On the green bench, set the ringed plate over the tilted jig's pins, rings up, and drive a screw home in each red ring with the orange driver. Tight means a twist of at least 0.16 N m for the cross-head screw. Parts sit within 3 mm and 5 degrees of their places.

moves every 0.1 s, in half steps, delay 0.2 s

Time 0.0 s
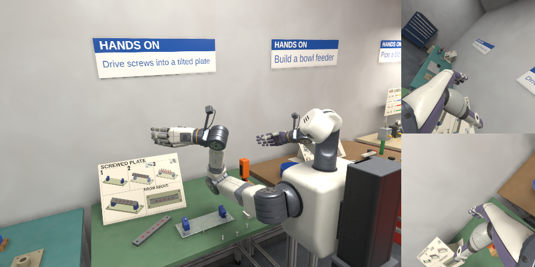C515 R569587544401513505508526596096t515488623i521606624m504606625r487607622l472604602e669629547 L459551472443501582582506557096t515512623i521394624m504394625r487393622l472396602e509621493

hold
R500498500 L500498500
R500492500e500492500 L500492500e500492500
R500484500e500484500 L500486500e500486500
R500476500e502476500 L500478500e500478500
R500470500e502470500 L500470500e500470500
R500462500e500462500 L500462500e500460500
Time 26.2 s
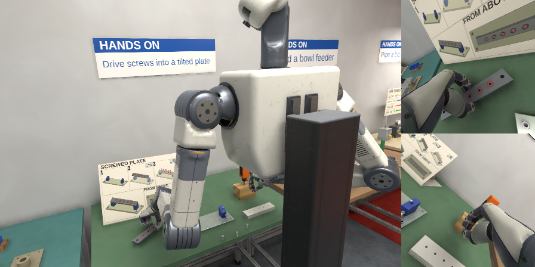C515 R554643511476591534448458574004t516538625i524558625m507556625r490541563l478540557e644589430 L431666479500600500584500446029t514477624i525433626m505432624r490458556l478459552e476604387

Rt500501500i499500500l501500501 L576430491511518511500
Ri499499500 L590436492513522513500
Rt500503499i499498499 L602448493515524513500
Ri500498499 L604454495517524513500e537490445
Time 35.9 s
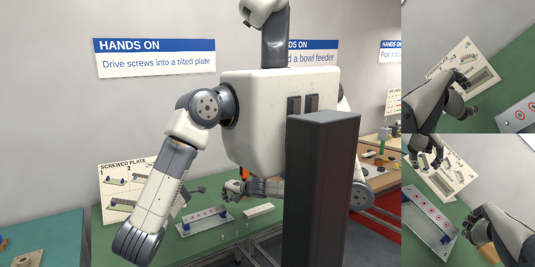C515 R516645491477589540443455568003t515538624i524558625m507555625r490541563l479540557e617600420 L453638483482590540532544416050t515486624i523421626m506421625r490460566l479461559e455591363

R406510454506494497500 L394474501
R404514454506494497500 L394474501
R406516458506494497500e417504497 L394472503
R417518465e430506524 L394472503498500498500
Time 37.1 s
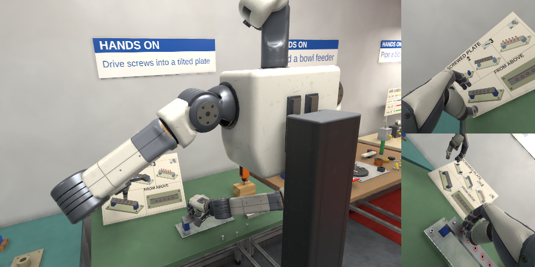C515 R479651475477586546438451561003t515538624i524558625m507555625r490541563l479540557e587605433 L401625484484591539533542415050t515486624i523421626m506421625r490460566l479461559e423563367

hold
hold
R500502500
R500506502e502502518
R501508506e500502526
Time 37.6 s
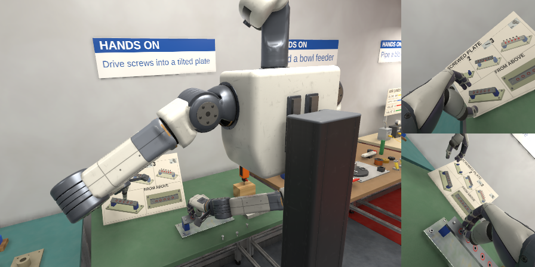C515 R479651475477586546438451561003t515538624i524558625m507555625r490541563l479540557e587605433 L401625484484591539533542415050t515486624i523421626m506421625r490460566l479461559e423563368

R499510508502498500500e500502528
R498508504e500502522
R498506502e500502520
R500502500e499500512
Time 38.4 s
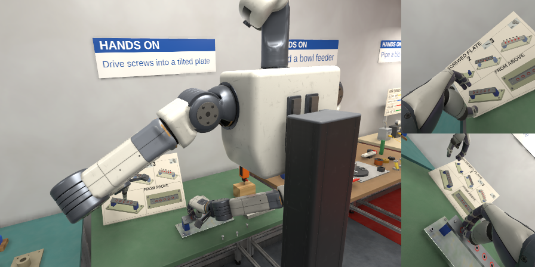C515 R479653476476585546437450560003t515538624i524558625m507555625r490541563l479540557e587605440 L401625484484591539533542415050t515486624i523421626m506421625r490460566l479461559e423563368

R498510504e495500514
Re495500516
hold
hold
hold
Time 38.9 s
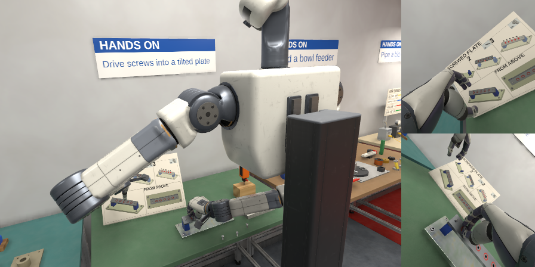C515 R478654477476585546437450560003t515538624i524558625m507555625r490541563l479540557e587605442 L401625484484591539533542415050t515486624i523421626m506421625r490460566l479461559e423563368

Rm500499500
Rt500501500i500499500m500499500
Rt500499500i500501500m500501500
Rt500497500i500503500m500503500
Rt500495500i500506500m500506500
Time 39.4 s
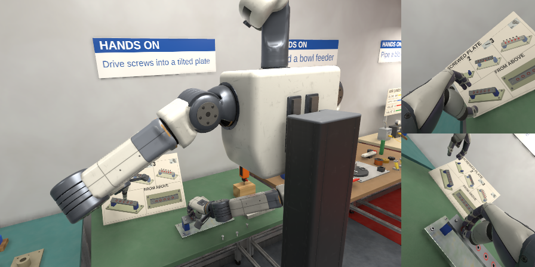C515 R478655477476585546437450560004t515538624i524558625m507555625r490541563l479540557e587605442 L401625484484591539533542415050t515486624i523421626m506421625r490460566l479461559e423563368

Rt500492500i500508500m500509500r500500502l500500501
Ri500504500l500500502
Rt500496500i500501500
Rr500500502
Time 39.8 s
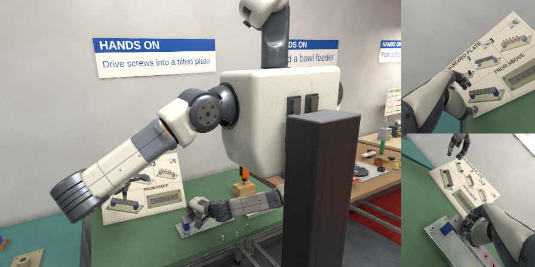C515 R478655477476585546437450560014t515533624i524564625m507561625r490541563l479540557e587605442 L401625484484591539533542415050t515486624i523421626m506421625r490460566l479461559e423563368

Rl500499501
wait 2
R500496498
R504492496
R511484489498500498500
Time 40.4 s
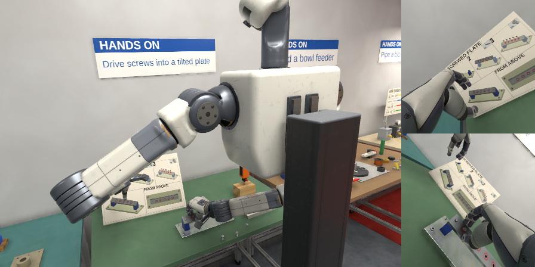C515 R478655477476585546437450560021t515529624i524565625m507565625r490540566l478539559e587605442 L401625484484591539533542415050t515486624i523421626m506421625r490460566l479461559e423563368

R519478482496498496500
R530476473490494495500
R544480470485490491500
R555490467481486488500
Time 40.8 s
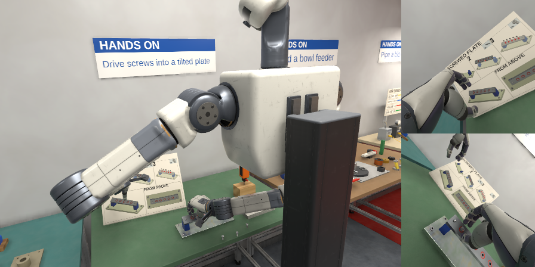C515 R480652475477586545436452560021t515529624i524565625m507565625r490540566l478539559e589606441 L401625484484591539533542415050t515486624i523421626m506421625r490460566l479461559e423563368

R563500466477484484500e565496510
R567510466474484482500e566494520
R568516470474484482500
R566522470472484482500
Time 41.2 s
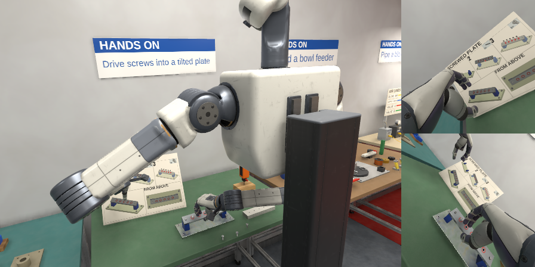C515 R490650468481593532428465560021t515529624i524565625m507565625r490540566l478539559e601606440 L401625484484591539533542416050t515486624i523421626m506421625r490460566l479461559e423563368

R560526473472484482500
R550530480477486484500
R539530485481488488500
R523526490487492491500
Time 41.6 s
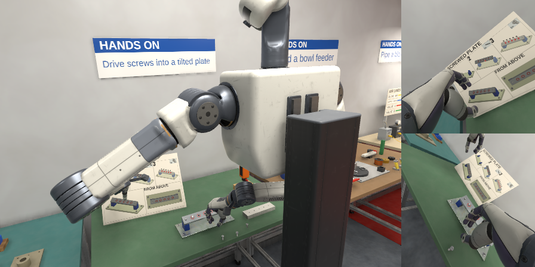C515 R504654461490599513418484556021t515529624i524565625m507565625r490540566l478539559e612604445 L401625484484591539533542415050t515486624i523421626m506421625r490460566l479461559e423563368

R514518495492494495500
R506510497
hold
hold
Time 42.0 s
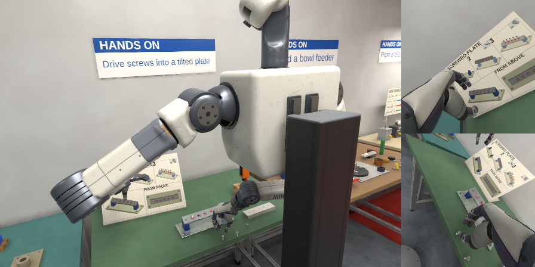C515 R510659458496600503414495551021t515529624i524565625m507565625r490540566l478539559e615603449 L401625484484591539533542415050t515486624i523421626m506421625r490460566l479461559e423563368

hold
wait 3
R500506500
R500512500
R500520502
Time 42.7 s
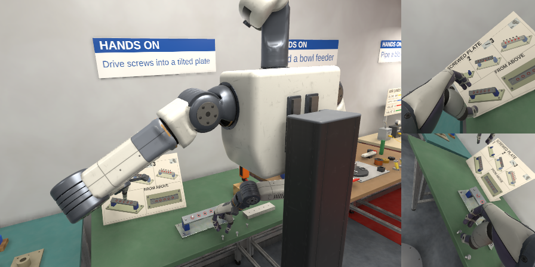C515 R510659458496600502414496551021t515529624i524565625m507565625r490540566l478539559e616603450 L401625484484591539533542415050t515486624i523421626m506421625r490460566l479461559e423563368

R500524502
R500528502
R498524500
R500520500
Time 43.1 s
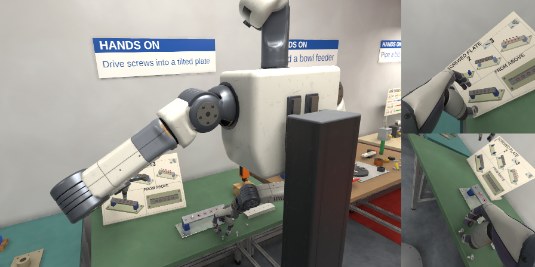C515 R510664459496600502414496551021t515529624i524565625m507565625r490540566l478539559e615603449 L401625484484591539533542415050t515486624i523421626m506421625r490460566l479461559e423563368

R500512500
R500506500
hold
hold
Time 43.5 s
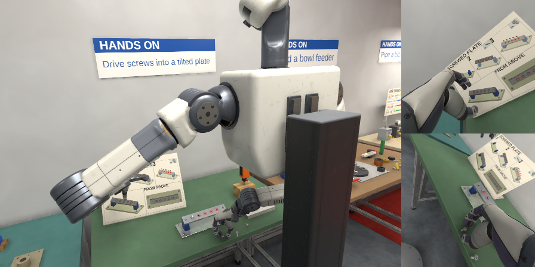C515 R510667459496600502414496551021t515529624i524565625m507565625r490540566l478539559e615603449 L401625484484591539533542415050t515486624i523421626m506421625r490460566l479461559e423563368

Rt500505500i500495500m500495500
hold
Rt500505500i500495500m500495500
Rt500505500i500495500m500495500
Rt500501500i500499500m500499500
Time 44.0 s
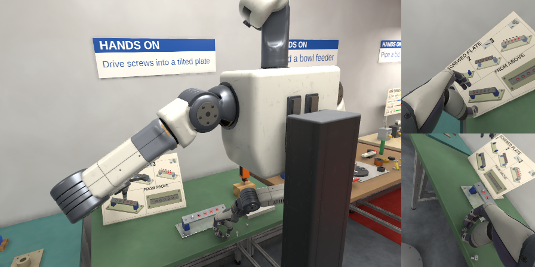C515 R510667459496600502414496551013t515533624i524560625m507561625r490540566l478539559e614603449 L401625484484591539533542415050t515486624i523421626m506421625r490460566l479461559e423563368

Rt500503499i499498499m500498499r500500499l501500499
Rm500498499l501500500
Rt500503500i500498500l500500499
Rt500502500r500500498l500501499
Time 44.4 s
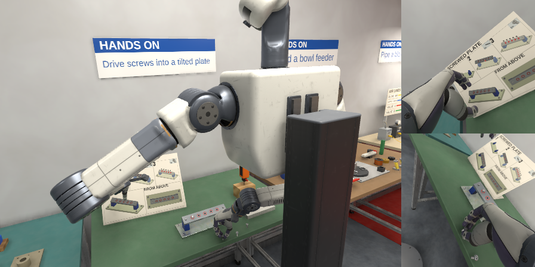C515 R510667459496600502414496551006t515536624i523557625m507558625r490540566l479539559e614603449 L401625484484591539533542415050t515486624i523421626m506421625r490460566l479461559e423563368

Rl500501498
Rt500502499
Rr500500499
Rt500502499
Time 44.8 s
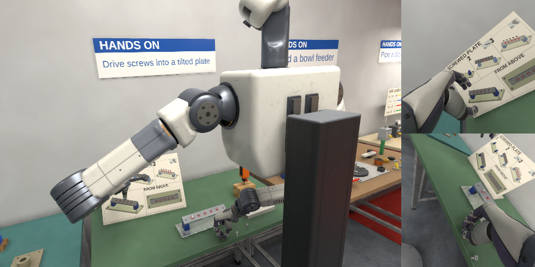C515 R510667459496600502414496551005t515537624i524557625m507557625r490540564l479540557e614603449 L401625484484591539533542415050t515486624i523421626m506421625r490460566l479461559e423563368

hold
hold
hold
R500494500
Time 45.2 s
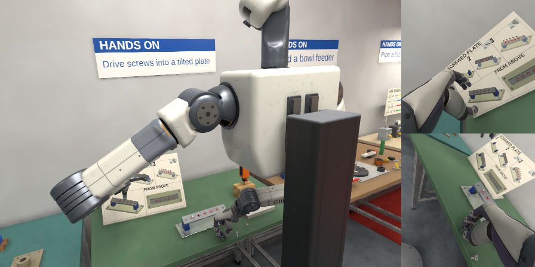C515 R510667459496600502414496551004t516537624i524557625m507557625r491540563l479540557e614603449 L401625484484591539533542415050t515486624i523421626m506421625r490460566l479461559e423563368

R498486500502500502500e503500508
R492474505504502504500e500500504
R485462511508506505500
R472454521515510509500
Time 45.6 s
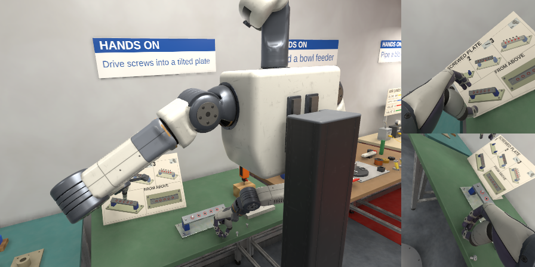C515 R510665459495600503414495551004t516537624i524557625m507557625r491540563l479540557e615603449 L401625484484591539533542415050t515486624i523421626m506421625r490460566l479461559e423563368

R460450528521514512500
R451454534525516516500
R441460541528520520500
R438470546530520520500e447508472
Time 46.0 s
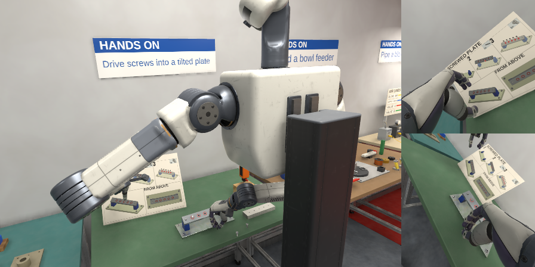C515 R503656464489598514419483556004t516537624i524557625m507557625r491540563l479540557e612604446 L401625484484591539533542415050t515486624i523421626m506421625r490460566l479461559e423563368

R440480547530520520500e444506481
R450490544528518518500
R459500536523514514500
R470506525517510511500
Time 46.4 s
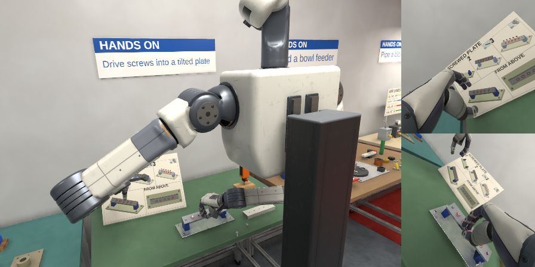C515 R491651473480592535430462561004t516537624i524557625m507557625r491540563l479540557e602605441 L401625484484591539533542415050t515486624i523421626m506421625r490460566l479461559e423563368

R481506516511506507500
hold
R498502502
hold
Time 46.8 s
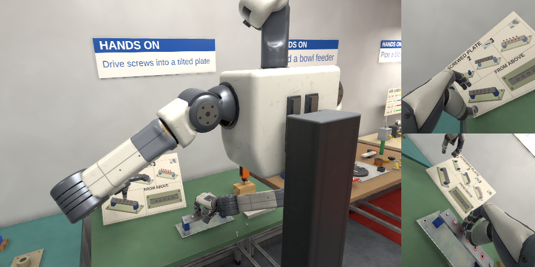C515 R486651479477586546437451561004t516537624i524557625m507557625r491540563l479540557e595606440 L401625484484591539533542415050t515486624i523421626m506421625r490460566l479461559e423563368

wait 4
R502502502
R502506504500500502500
R501508506i499498499
R498508504
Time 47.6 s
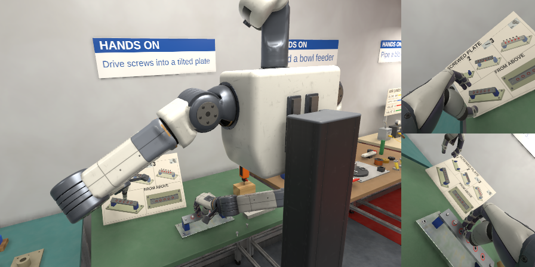C515 R486651479477586546437451560004t516537624i524557625m507557625r491540563l479540557e595606440 L401625484484591539533542415050t515486624i523421626m506421625r490460566l479461559e423563368

R498506504
R498506502
R498504502502500500500
hold
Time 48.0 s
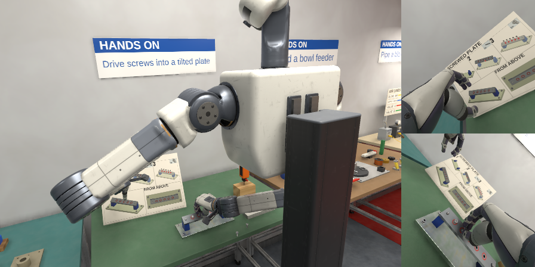C515 R486653480476586546438450560004t515537624i523556625m507557625r491540563l479540557e594606440 L401625484484591539533542415050t515486624i523421626m506421625r490460566l479461559e423563368

hold
hold
R500504502
R500506502
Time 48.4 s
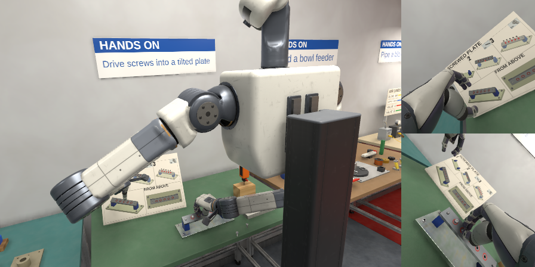C515 R486654480476585547438450560004t515537624i523556625m507557625r491540563l479540557e594606441 L401625484484591539533542415050t515486624i523421626m506421625r490460566l479461559e423563368

R498506502
hold
hold
hold
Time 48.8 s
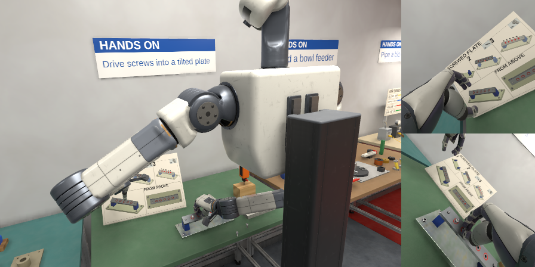C515 R485654480476585547438450560004t515537624i523556625m507557625r491540563l479540557e594606441 L401625484484591539533542415050t515486624i523421626m506421625r490460566l479461559e423563368

Rt500501500i500499500
Rt501500500i500499500m500499500
Rt500498500i500502500m500502500
Rt500496500i500505500m500505500
Rt500493500i500508500m500508500r500500501l500500501
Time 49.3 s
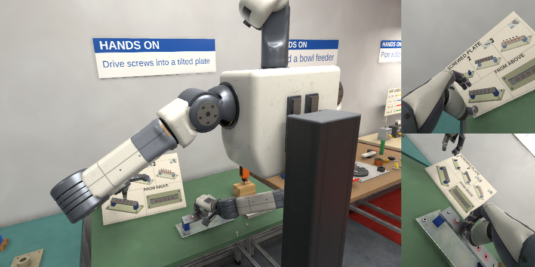C515 R485654480476585547438450560005t515536624i523556625m507557625r491540563l479540557e594606441 L401625484484591539533542415050t515486624i523421626m506421625r490460566l479461559e423563368

Rr500500502
Rt500496500l500500502
Rr500500502
hold
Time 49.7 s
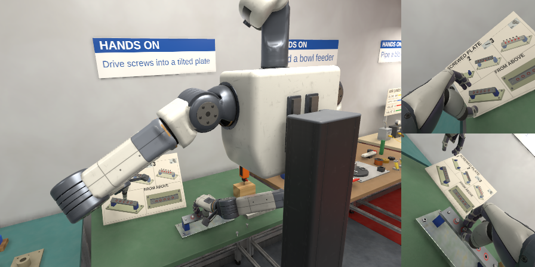C515 R485654480476585547438450560018t516530624i523563625m507564625r491540564l479540558e594606441 L401625484484591539533542415050t515486624i523421626m506421625r490460566l479461559e423563368

Rl500499501
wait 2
R502496498
R506490495
R517482486496500498500
R530476479492498495500
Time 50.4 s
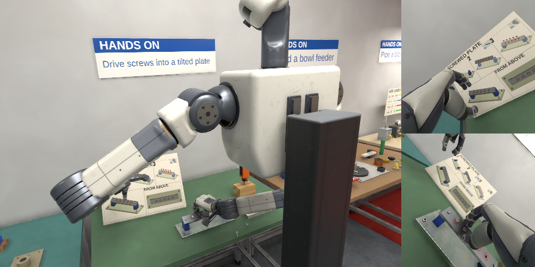C515 R485654480476585547438450560021t516529624i523564625m507565625r491540566l478539560e594606441 L401625484484591539533542415050t515486624i523421626m506421625r490460566l479461559e423563368

R554478471485494491500
R573484468479492488500e576494497
R591496466475490484500e589488510
R599506465470486482500
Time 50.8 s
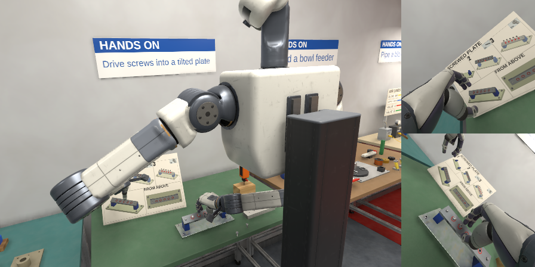C515 R491650476478588541435455561021t516529624i523564625m507565625r491540566l478539560e601605438 L401625484484591539533542415050t515486624i523421626m506421625r490460566l479461559e423563368

R602518467468486481500
R598528471468486481500
R582534477472488482500
R567534482477490486500
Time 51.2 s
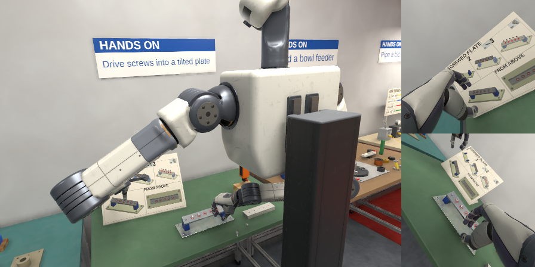C515 R511651468486597522426475562021t516529624i523564625m507565625r491540566l478539560e619602441 L401625484484591539533542415050t515486624i523421626m506421625r490460566l479461559e423563368

R543528488483494489500
R524520494487496493500
R510512499
R502504500498500498500
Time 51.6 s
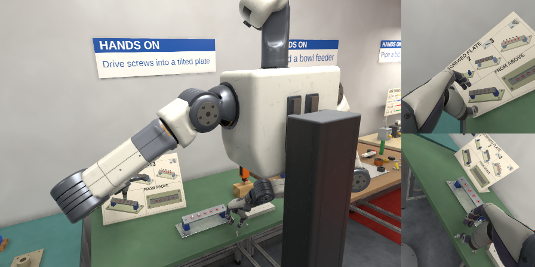C515 R525658464495600505420493560021t516529624i523564625m507565625r491540566l478539560e629598447 L401625484484591539533542415050t515486624i523421626m506421625r490460566l479461559e423563368

hold
hold
hold
hold
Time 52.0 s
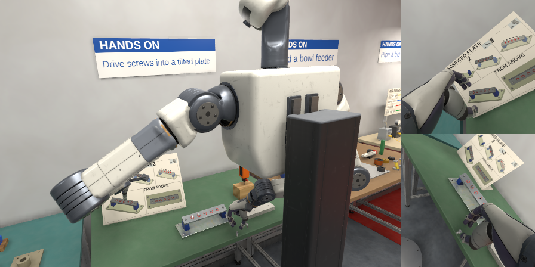C515 R526659464497600502420496559021t516529624i523564625m507565625r491540566l478539560e630598448 L401625484484591539533542415050t515486624i523421626m506421625r490460566l479461559e423563368

hold
R500506500
R500512500
R502522500
R502526500500500502500e498500504
R500528500
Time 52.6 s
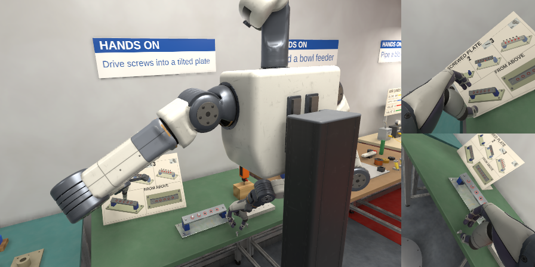C515 R526660463497600503420496559021t516529624i523564625m507565625r491540566l478539560e629598448 L401625484484591539533542415050t515486624i523421626m506421625r490460566l479461559e423563368

R500526502
R500520500
R500512500
R500506500
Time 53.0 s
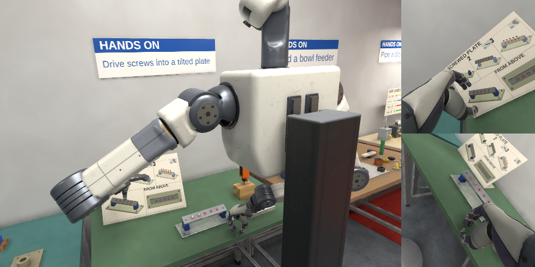C515 R526665464496600503420495559021t516529624i523564625m507565625r491540566l478539560e629598448 L401625484484591539533542415050t515486624i523421626m506421625r490460566l479461559e423563368

hold
hold
hold
Rt499504500i500496500m500496500
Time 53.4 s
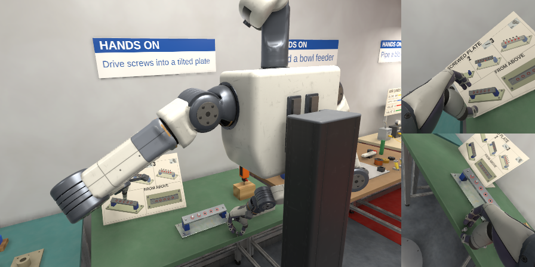C515 R526667464496600503420495559021t516529624i523564625m507565625r491540566l478539560e628598447 L401625484484591539533542415050t515486624i523421626m506421625r490460566l479461559e423563368

hold
Rt500504500i500496500m500496500
Rt500504500i500496500m500495500
Ri500496500
Rt500503500m500496500
Ri500499500m499499500
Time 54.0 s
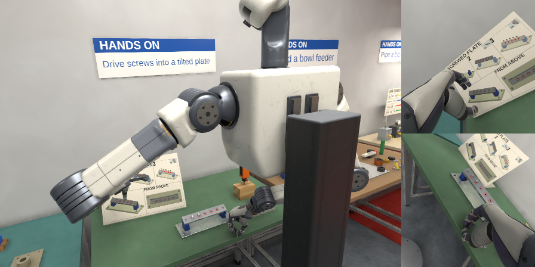C515 R526667464496600503420495559011t515533624i523559625m507560625r491540566l478539560e628598448 L401625484484591539533542415050t515486624i523421626m506421625r490460566l479461559e423563368

Rt500502500m499499500r499500498l501500498
Ri500499500
Rm500499500r500500497
Rt500502499l500501498
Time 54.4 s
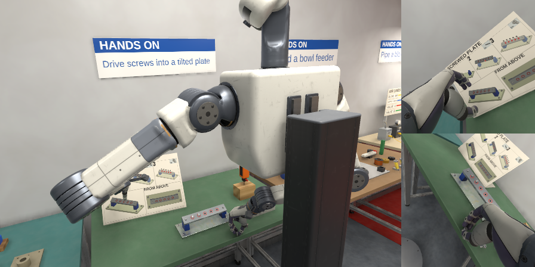C515 R526667464496600503420495559006t515536624i523557625m506557625r490540566l479539559e628598447 L401625484484591539533542415050t515486624i523421626m506421625r490460566l479461559e423563368

Ri500498499m500499499
Rt500502499
Rm500499500
Ri500499500
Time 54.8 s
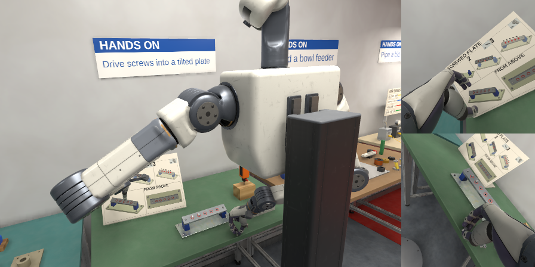C515 R526667464496600503420495559004t515537624i524557625m506556625r490540563l479540557e628598447 L401625484484591539533542415050t515486624i523421626m506421625r490460566l479461559e423563368

hold
Rt501502500
hold
hold
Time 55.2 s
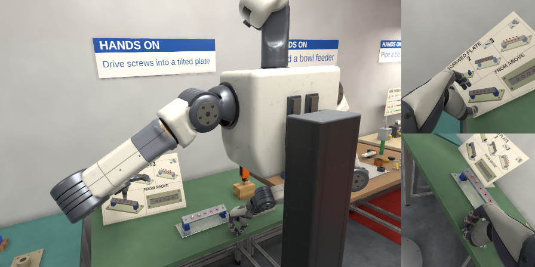C515 R526667464496600503420495559004t515537624i524557625m506555625r490540563l479540556e628598447 L401625484484591539533542415050t515486624i523421626m506421625r490460566l479461559e423563368

hold
R500494500m500499499
R498486500
R490474505504500502500
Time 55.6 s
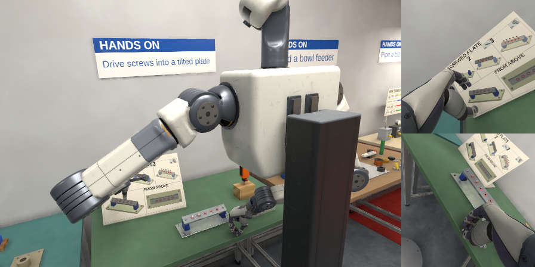C515 R526667464496600503420495559004t515537624i524557625m506555625r490540563l479540556e628598447 L401625484484591539533542415050t515486624i523421626m506421625r490460566l479461559e423563368

R479464510508502505500
R461454517515506509500
R446452525521510512500
R429452532527512516500
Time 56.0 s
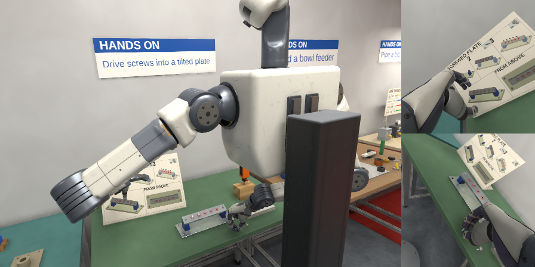C515 R524662465494600505420492559004t515537624i524557625m506555624r490540563l479540556e628598447 L401625484484591539533542415050t515486624i523421626m506421625r490460566l479461559e423563368

R419458537530512518500e435522473
R415468541532512517500e428522478
R417480543532512517500e426518482
R429492538527512516500e430514484
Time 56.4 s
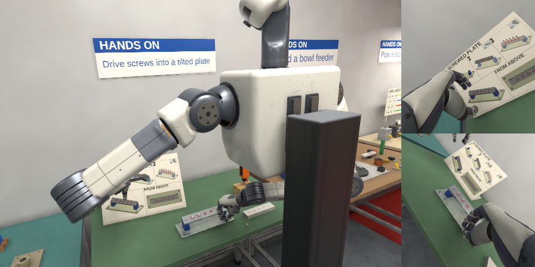C515 R511653471486596522426475562004t515537624i524557625m506555624r490540563l479540556e619602442 L401625484484591539533542416050t515486624i523421626m506421625r490460566l479461559e423563368

R443500533523510514500e441508493
R462506523517508511500
R477506516511504507500
hold
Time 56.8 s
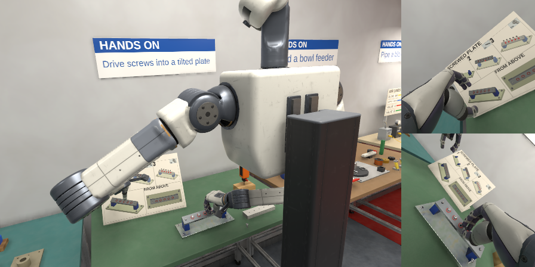C515 R496651480479589541435456561004t515537624i524557625m506555624r490540563l479540556e605605439 L401625484484591539533542415050t515486624i523421626m506421625r490460566l479461559e423563368

R498502502
hold
hold
hold
